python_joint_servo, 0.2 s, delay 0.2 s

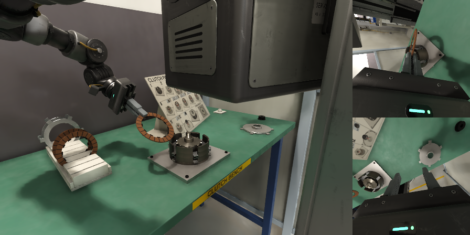R joints 117 41 -117 125 -72 11 -9, 442 -281 242, 0 0 -100, 0 -100 0, 58. L joints 88 35 -110 97 -60 51 98, 383 158 169, -68 -48 -56, 50 27 -82, 3. Torso joints 832. Base. Camera -177 302 328, 87 -40 -29, -43 -90 -4
right.servo_j([2.044, 0.716, -2.047, 2.178, -1.249, 0.200, -0.157])
right.gripper.move(0.058)
left.servo_j([1.537, 0.603, -1.912, 1.692, -1.052, 0.891, 1.704])
left.gripper.move(0.003)
torso.move(0.832)
base.move(0.000, 0.000, 0.000)

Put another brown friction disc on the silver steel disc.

right.servo_j([2.044, 0.716, -2.047, 2.179, -1.249, 0.200, -0.156])
left.servo_j([1.336, 0.453, -1.837, 1.458, -0.981, 1.102, 1.753])
left.gripper.move(0.000)
